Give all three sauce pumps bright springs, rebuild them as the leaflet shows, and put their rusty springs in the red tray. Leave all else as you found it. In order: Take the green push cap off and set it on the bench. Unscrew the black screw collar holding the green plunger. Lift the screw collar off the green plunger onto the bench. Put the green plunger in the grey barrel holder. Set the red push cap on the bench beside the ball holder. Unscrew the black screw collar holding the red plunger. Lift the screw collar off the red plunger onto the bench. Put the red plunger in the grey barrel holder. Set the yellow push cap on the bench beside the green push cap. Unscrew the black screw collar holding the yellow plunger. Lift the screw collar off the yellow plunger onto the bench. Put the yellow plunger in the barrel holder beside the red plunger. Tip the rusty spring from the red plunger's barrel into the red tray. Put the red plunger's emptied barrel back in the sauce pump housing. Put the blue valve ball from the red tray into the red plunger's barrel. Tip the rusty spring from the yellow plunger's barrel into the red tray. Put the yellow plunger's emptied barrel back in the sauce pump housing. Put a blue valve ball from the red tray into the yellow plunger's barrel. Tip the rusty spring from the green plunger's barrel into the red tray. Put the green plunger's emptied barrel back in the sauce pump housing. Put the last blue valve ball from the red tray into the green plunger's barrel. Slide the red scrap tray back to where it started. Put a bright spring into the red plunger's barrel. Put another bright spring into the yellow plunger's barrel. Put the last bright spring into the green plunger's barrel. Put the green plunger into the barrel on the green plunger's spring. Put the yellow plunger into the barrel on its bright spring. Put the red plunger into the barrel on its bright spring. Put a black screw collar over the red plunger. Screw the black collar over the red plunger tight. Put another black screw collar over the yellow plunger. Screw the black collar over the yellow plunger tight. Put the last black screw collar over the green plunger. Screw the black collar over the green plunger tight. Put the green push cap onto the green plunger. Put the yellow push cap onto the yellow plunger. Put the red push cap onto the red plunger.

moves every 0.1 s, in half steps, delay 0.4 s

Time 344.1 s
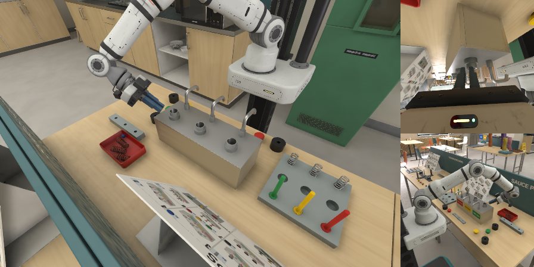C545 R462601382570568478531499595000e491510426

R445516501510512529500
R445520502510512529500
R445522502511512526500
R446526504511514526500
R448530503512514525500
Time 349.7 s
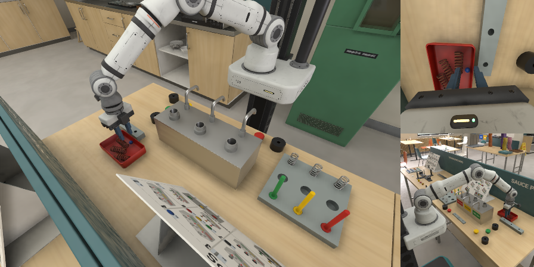C545 R423630379498600497551504586031e491520417

R504500498500464500500
R502500499500464500500
R502500499500466500500
R504500498500466500500
R504500498500464500500
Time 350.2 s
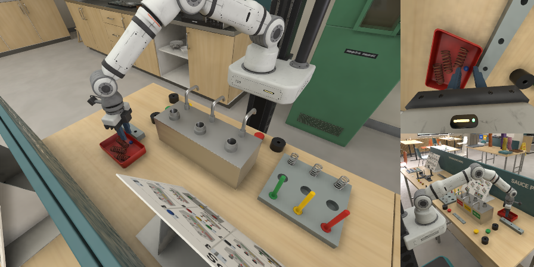C545 R424630378499600497519504598028e491519417

R503500496500464500500
R501500497499464498500
R502500499499464498500
R502500499500464500500
R504500498500464500500
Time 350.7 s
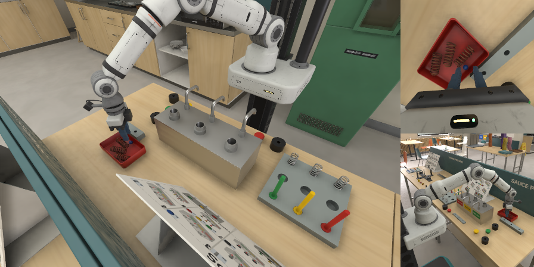C545 R425630378500600496482504598028e492519416

R504500498500466500500
R504498498500466500500
R503498496498464501500
R504500498498466501500
R502500499500470500500
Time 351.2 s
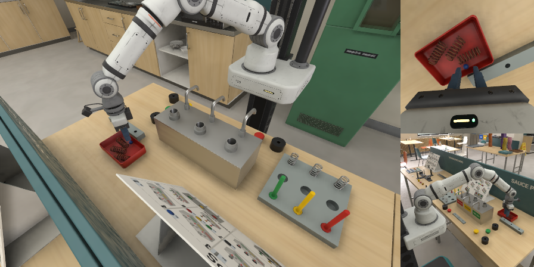C545 R425630377503600497450504587028e492519416

R502500499500478500500
R502500499500486500500
R502498499500492500500
R500498500
hold
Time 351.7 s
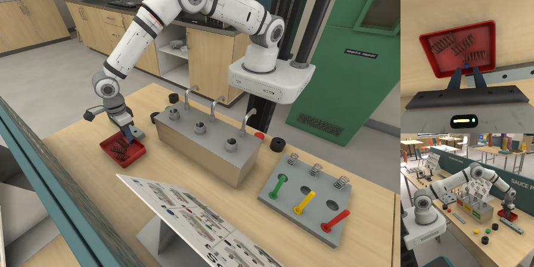C545 R426630376503600497428504569028e492519416

hold
R501510502
R499520503
R499524503
R500522500
